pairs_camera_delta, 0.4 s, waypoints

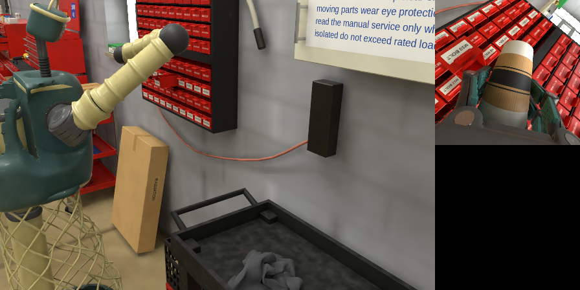R -356 -453 2123, 41 -11 90, -27 -96 1, 73. Camera 981, 0 -93 -36

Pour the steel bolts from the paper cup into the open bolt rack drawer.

position x=+15 y=-10 z=+52 rotation rx=+11.8 ry=-1.2 rz=+8.8 grip=-1
